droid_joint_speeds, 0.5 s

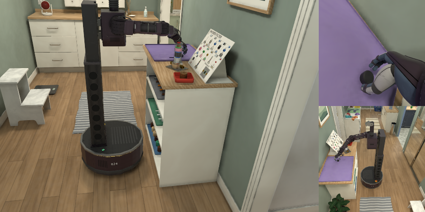R joints 86 -10 -107 54 63 -52 62, 597 171 894, 0 0 -100, 96 30 0, 46, tips 13 11 105, 20 69 106, 5 69 105, -8 34 55, -18 33 50. Torso joints 657. Base. Camera -34 -1785 1463, 21 86 -46, 98 -21 5

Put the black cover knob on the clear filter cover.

[-0.10, 0.01, 0.11, -0.03, -0.12, -0.03, -0.05, 0.64, 0.000, 0.015, 0.000, 0.000, -0.012, 0.000, 0.000, -0.014, 0.000, 0.001, 0.000, 0.001, 0.000, 0.000, 0.000, 0.002, 0.000, 0.000, 0.000]
